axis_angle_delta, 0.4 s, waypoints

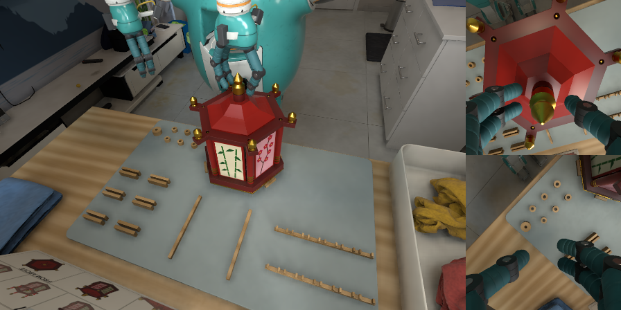R 327 -168 1049, 3 2 -100, 65 76 4, 30, tips 0 -24 145, 12 23 146, -12 23 147. L 357 104 1054, 0 0 -100, 37 93 0, 46, tips 0 32 146, 12 -31 147, -12 -31 147. Base. Camera 796 265 1340, -62 -27 -74, -33 94 -7

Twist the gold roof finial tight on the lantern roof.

right position: 0.0 0.0 -0.1; rotation: -0.04 0.99 0.09 0.2; thumb: 0.0 0.1 0.0; index: 0.0 0.0 0.0; middle: 0.0 0.1 0.0
left position: 0.1 0.1 -0.2; rotation: -0.01 0.02 1.00 9.3; gripper: 4.6; thumb: 0.0 0.0 0.0; index: 0.0 0.0 0.0; middle: 0.0 0.0 0.0
base: 0.0 0.0 0.0
